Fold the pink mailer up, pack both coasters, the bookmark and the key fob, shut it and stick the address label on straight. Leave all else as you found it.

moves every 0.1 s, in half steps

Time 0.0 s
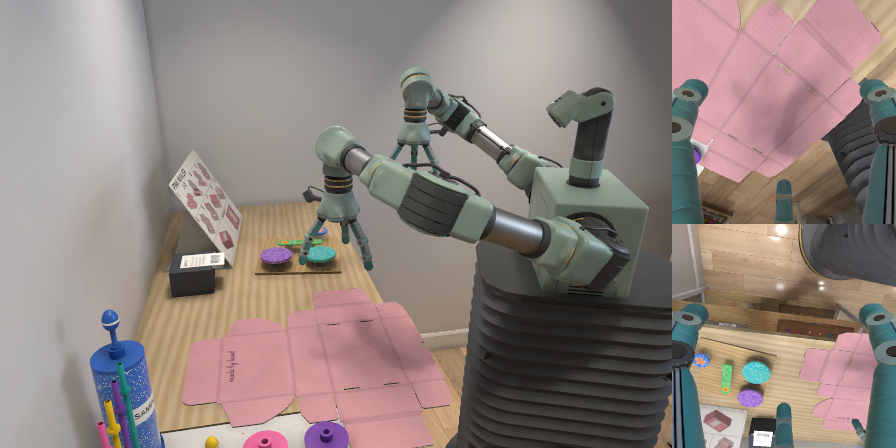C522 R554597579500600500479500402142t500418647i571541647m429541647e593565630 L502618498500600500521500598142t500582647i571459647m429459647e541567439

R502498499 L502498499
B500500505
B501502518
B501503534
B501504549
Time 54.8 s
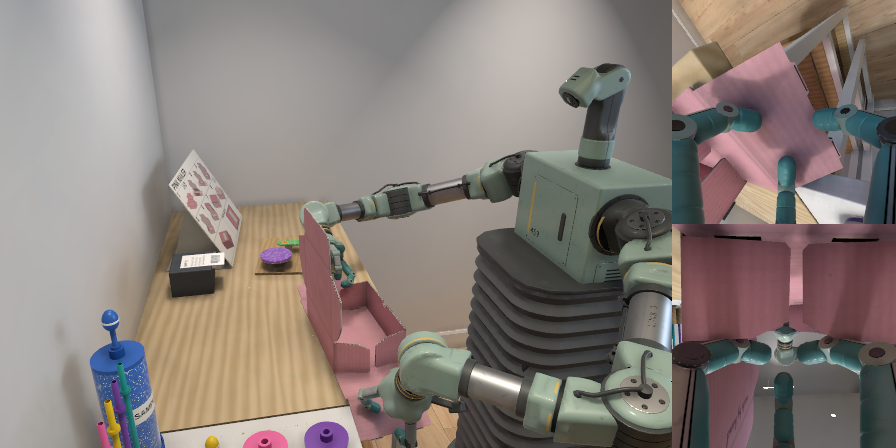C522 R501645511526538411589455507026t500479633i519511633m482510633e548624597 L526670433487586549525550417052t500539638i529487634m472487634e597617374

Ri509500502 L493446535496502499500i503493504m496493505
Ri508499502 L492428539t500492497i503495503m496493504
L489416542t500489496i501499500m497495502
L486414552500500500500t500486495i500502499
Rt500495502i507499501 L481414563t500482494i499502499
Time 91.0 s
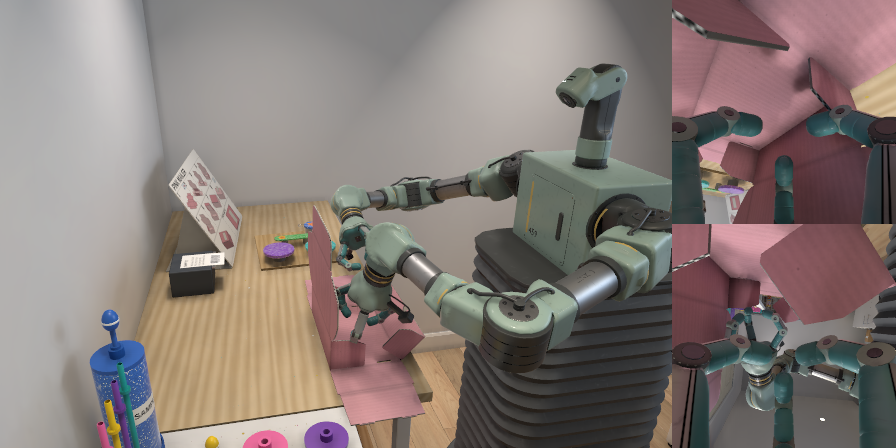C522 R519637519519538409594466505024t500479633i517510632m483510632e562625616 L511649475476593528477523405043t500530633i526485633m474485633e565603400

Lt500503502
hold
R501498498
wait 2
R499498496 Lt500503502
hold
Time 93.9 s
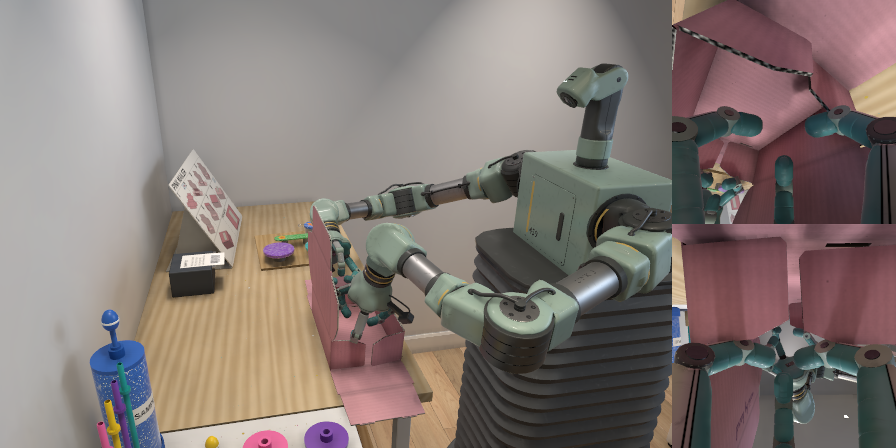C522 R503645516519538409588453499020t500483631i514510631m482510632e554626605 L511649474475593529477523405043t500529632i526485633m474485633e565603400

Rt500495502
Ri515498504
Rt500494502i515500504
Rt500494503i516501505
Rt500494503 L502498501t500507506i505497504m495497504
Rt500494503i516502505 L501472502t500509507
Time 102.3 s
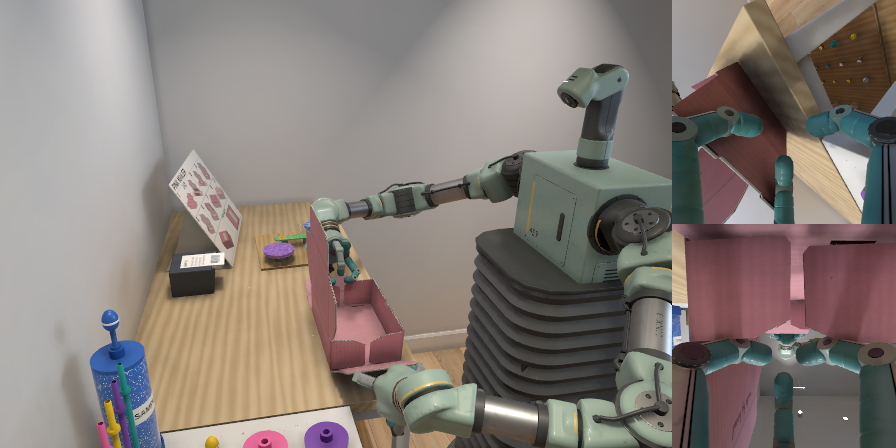C522 R503645516518538409589455499025t500479632i517510632m482510632e554626605 L522656435483559579512580442043t500530632i525486632m474486633e601622374

L478448581
L479460587496500499500
L480480590496500499500
L481496592m500499500
Rt500494503 L482496590500500500500
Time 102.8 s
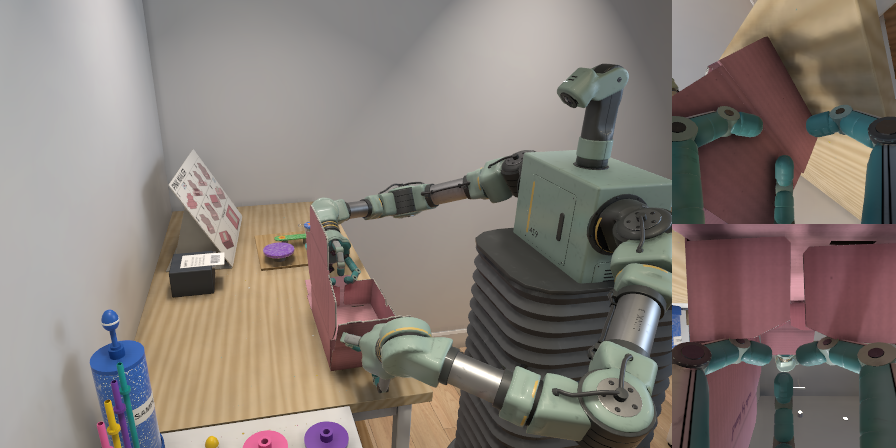C522 R503645516518538409589455499025t500479632i517511632m482510632e554626605 L517650453484562577512579440043t500530632i526486633m474486632e591621379

Ri511500504 L483488587
L485480581492500498500
L487480573476500496500
Ri510499503 L490490561457500491500m499498501
L493502550443500489500i501497502m499497502
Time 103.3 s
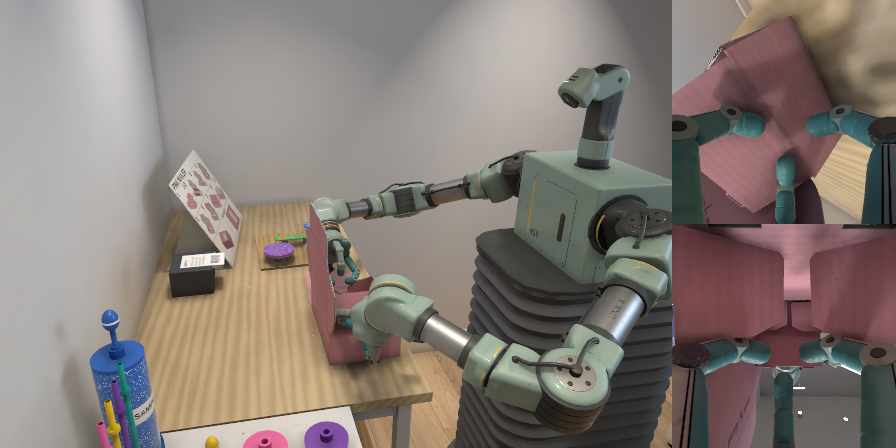C522 R503645516518539410589455498028t500478633i520512635m482510632e554626605 L514647468486573567515568429041t500530632i525488631m475487631e580617387

Rt500496502i507498501 L495510536433500486500i501496502m499496502
Ri506498501 L496516524431500488500i501495503m498496503
Rt500497501i506497500 L497526518429500485500m498495503
L498538514429500485500i502494503
Rt500498501i506497500 L498548508435500487500i503496503m497496503
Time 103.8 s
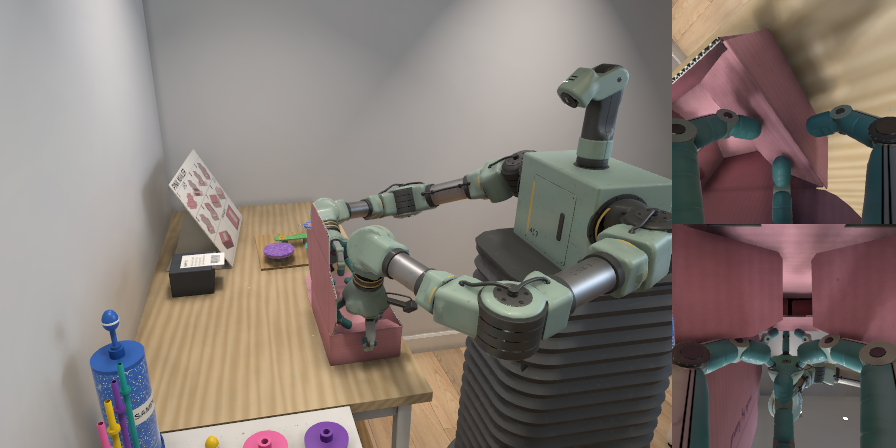C522 R503645516518538409589455498027t500478633i519511633m482510632e554626605 L514651471494596528519528406043t500530632i524483632m475483632e563599403

Ri506497501 L499552498445500489500i503498503
Rt500497502i506498501 L501552482465500493500m497500502
L501548471i502501501m498502501
Ri506498502 L504544468490500497500i501503500
L505542472492498498500i500504499m500504500
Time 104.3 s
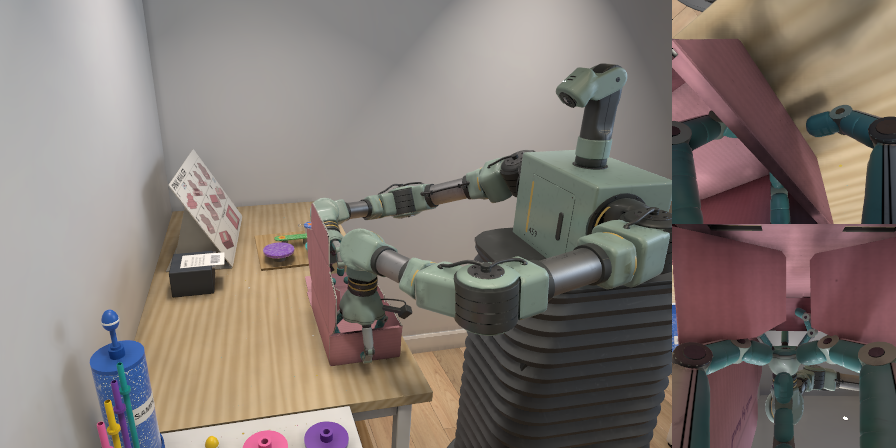C522 R503645516518538409589455499024t500480633i517510632m482510632e554626605 L514662469499600502519502402051t500530632i527478634m473478634e557596412

Ri506498502 L506536479492498498500i498506500m501506500
Li498507499m502507499
Rt500495502 Li498509499m502509499
Rt500494502 Li499510499m502510498
Li498511499m502511498
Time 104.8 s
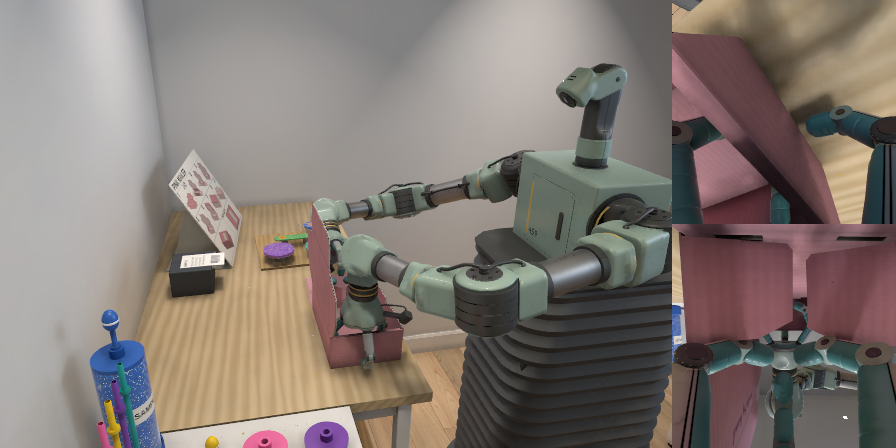C522 R503645516518538409589455499022t500481632i516509632m482510632e554626605 L514665468499600500520501402048t500530632i526480633m474480633e557598413

Ri508500502 Li498511499m503511498
Rt500493503i509501503 Lt500498501i497508500m503507500
Rt500492503 Li497505500m503505500
Lt500498500i496505500m504504500
Rt500492503 Lt500494499i496505499m505505499
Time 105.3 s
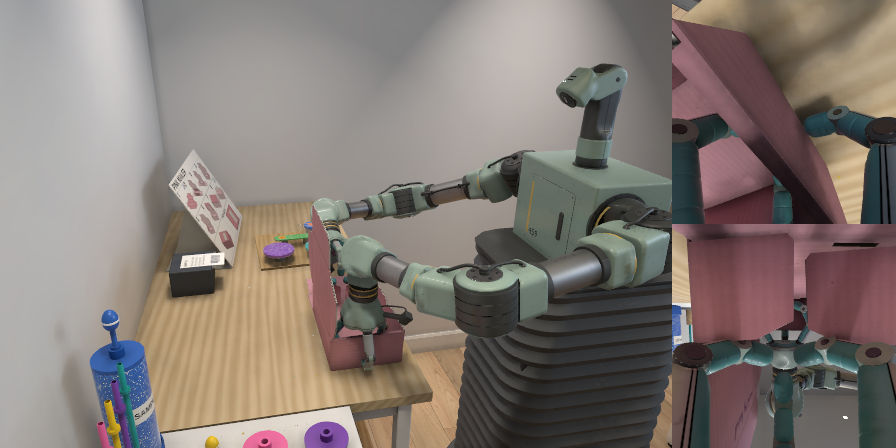C522 R503645516518538409589455499023t500480632i516509632m482510632e554626605 L514665468499600500520500402043t500528633i524483633m475483634e558598413

Rt500492503i510502503 Lt500494500i496505499
Li496506499
Rt500492503 Lt500502500m504506499
Li496506499
Rt500492503 Lm505506499
Li495506499
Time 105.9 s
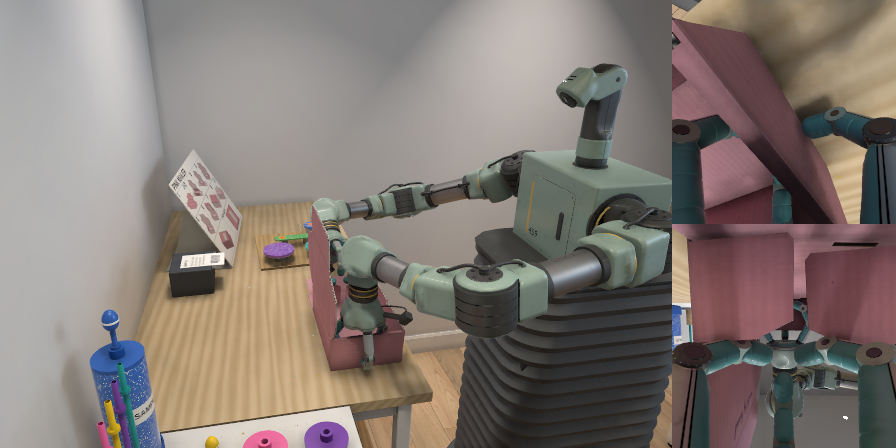C522 R503645516518538409589455499023t500480633i517509632m482510632e554626605 L514665468499600500520500402040t500526633i523483634m476483634e557598413

Rt500491503i511503503 Li500504499m505506499
Ri511503504
Rt500491504 Lm505507498
Lm505507498
hold
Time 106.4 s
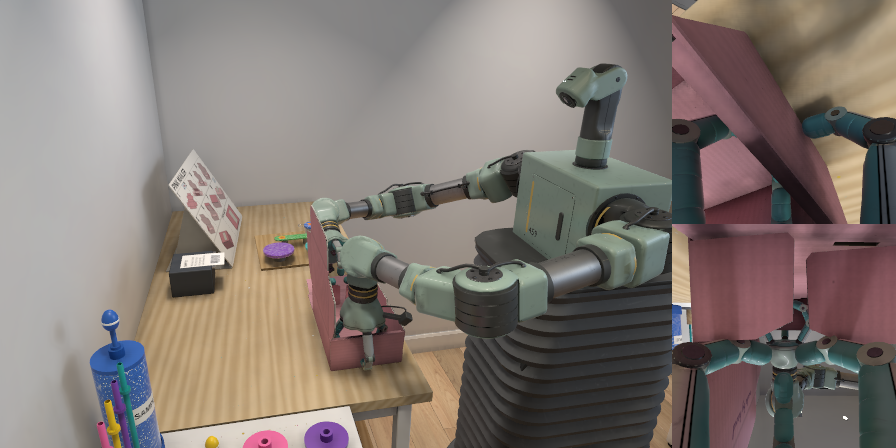C522 R503645516518538409589455499025t500479633i517510633m482510632e554626605 L514665468499600500520500402039t500527633i523483634m478483634e557598413

Rt500492503 Li500503499
Lm505507498
Ri510503503 Lt500497499i495506497m505507496
Lt500490495i486511491m514513490
Lt500484491i478516483m522517481
Lt500484490i478516482m522517480
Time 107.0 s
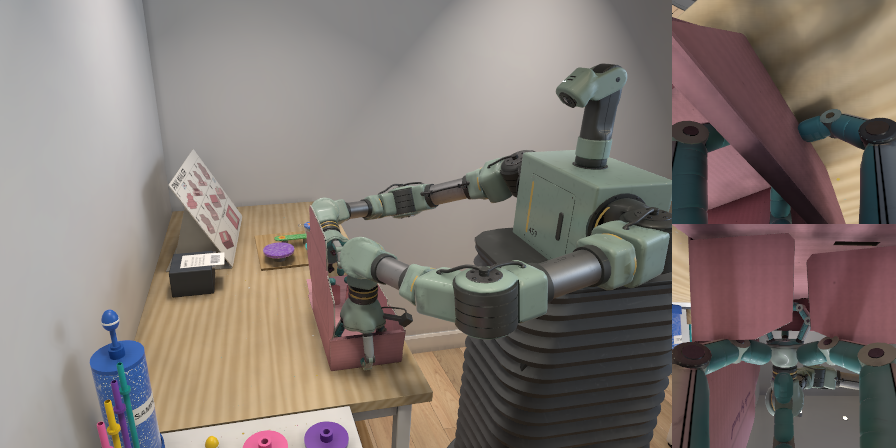C522 R503645516518538409589455499025t500479633i518511633m482510632e554626605 L514666467500600500520500402017t500521630i511490626m491490626e558598413

Lt500484491i484513488m516515486
L501498496t500485492i491509495m510510494
Rt500493503i509500503 Lt500487494i490507496m511508494
Lt500485492i488508493m513509491
Ri509500502 Lt500483490i486509491m514510488
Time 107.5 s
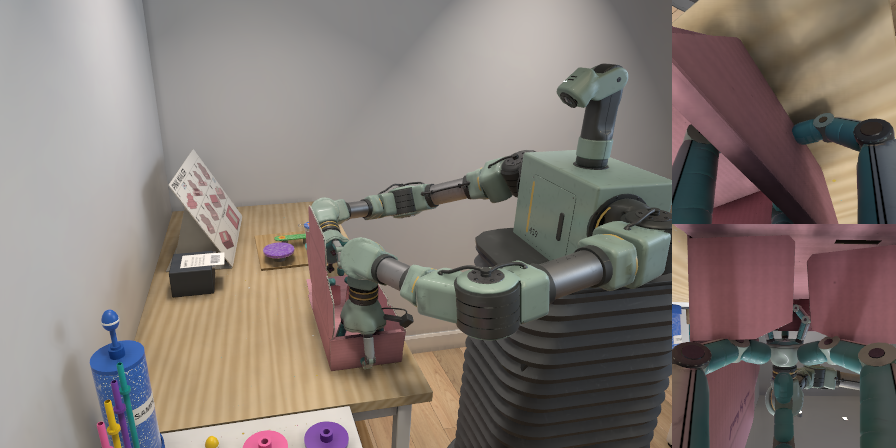C522 R503645516518538409589455499026t500478634i518511633m482510632e554626605 L514665466500600500520500402006t500517631i507495626m494495627e558598412

Lt500482489m516511487
Rt500494502i509500502
R504506499t500485501i517504501m493505500 Li485509489m516511485
R502482499t500481502i519505501m492505500
R512460493510500503500t500481502i520507501 Li485509487m516511483
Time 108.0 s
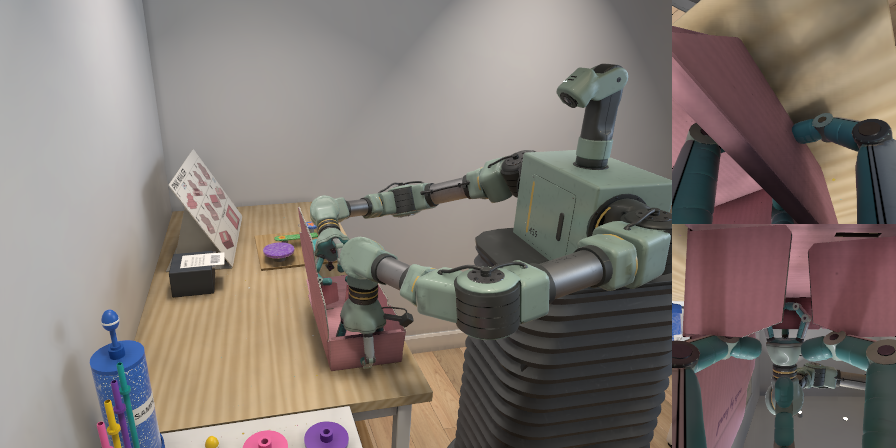C522 R503643516518539410589455498045t500465635i527513633m477514632e554625605 L514665466500600500520500402005t500516632i507495628m495495628e558598412

R530450479528500512500i516507501 Lm515511486
R552442466549502526500t500503498 Lm515511486
R568448454569502535500t500510498i493500500e464408495
R575458445580502540500i489498499e447392465
R571468436584500543500t500506498i489497499
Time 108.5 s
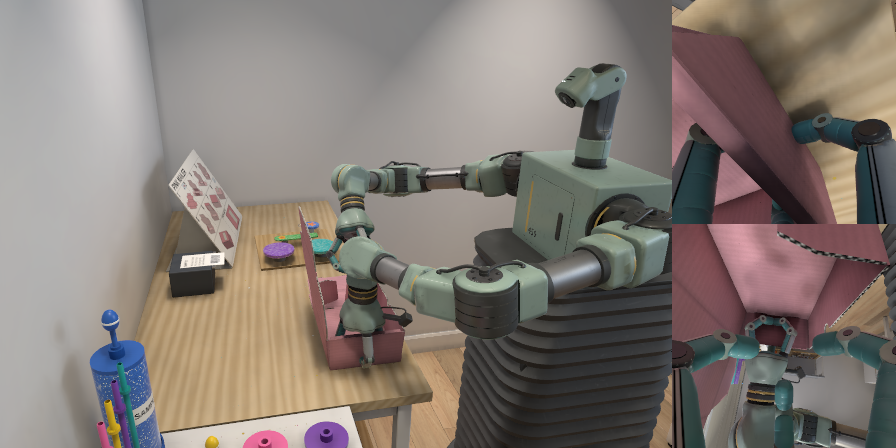C522 R515634508505577436596480483048t500468634i530517633m475515632e548610606 L514665467500600500520500402005t500516632i507495628m495495628e558597412

R560480429583498545500t500503499 L504504499504500501500
R548494422581494545500 L505504497510500503500
R537506415581492545500 L506504493514502502500
R533514409582488543500i499500500 L506504491516502502500
R528518412575490539500 L506504491516502502500
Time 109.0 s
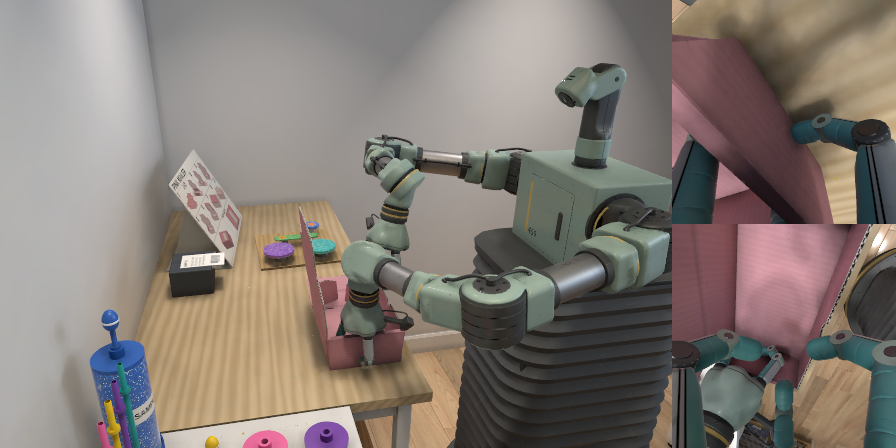C522 R524635492476597492597523490044t500470633i526515633m475515632e533581572 L514665466498600507519508402006t500515632i507494628m495494629e560599409

R522522417563490529500 L506502491518500503500
R514528425542494520500 L506502493514500502500i485511486
R503534436522496510500 Lm515512484
R495536457 L502504499504500501500
R495538480
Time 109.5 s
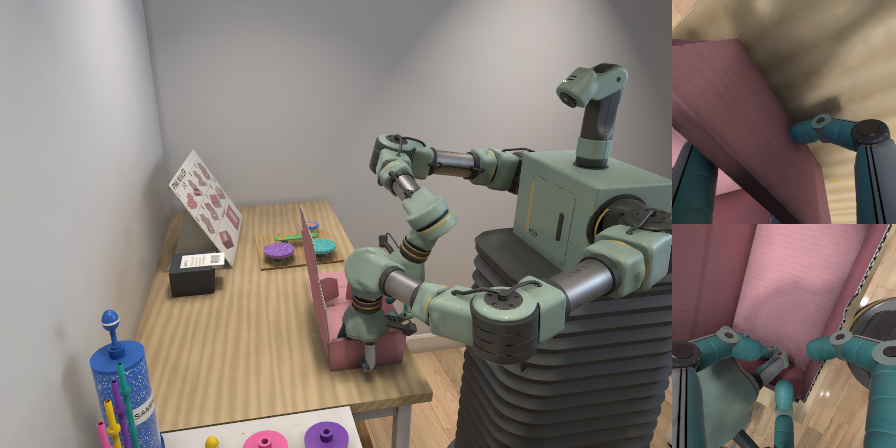C522 R525642478465592515593536501043t500471633i526515633m475515632e535574538 L514665465497599515518515403006t500515632i507493629m495493629e562602404

R500538494 L502506501
R502536501500500500500 L500508500
R502532501
R501530502 L500510500
R499536504m498502502 L500512500
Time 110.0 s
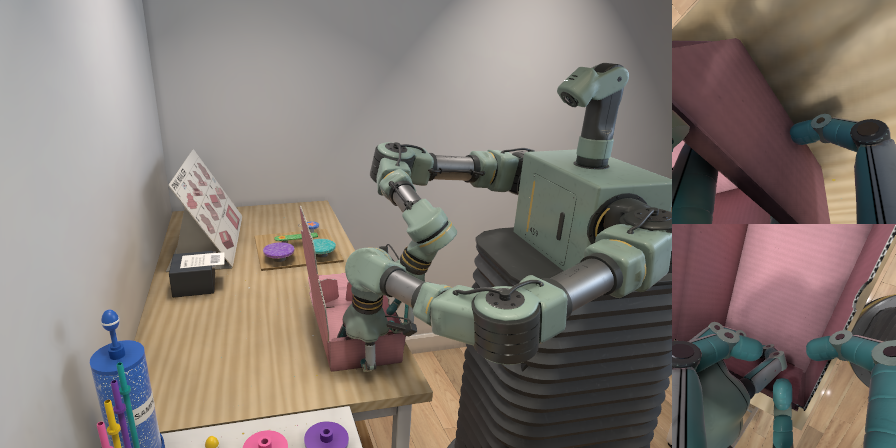C522 R525647477465593513594535500040t500471633i526515633m478511629e535578537 L514665465496599515519515403006t500515632i507493629m495493629e562602404

R497540505m496504504 L500514500
R494542507m494506506 L500516500
R494542507m492508508
R492530508m490510509 L500514500
R491512510m489512510 L499512502
